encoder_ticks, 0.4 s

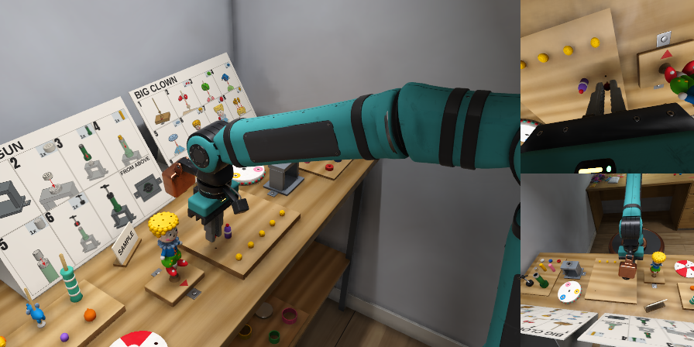R joints -15 2 110 1 62 0, 652 164 45, 8 4 -100, -26 96 1, 12. Camera 50 528 645, 65 -54 -54, -64 -77 -1
1875,2071,3304,2058,2756,2044,12

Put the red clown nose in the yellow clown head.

1884,1986,3374,2135,2549,2023,9
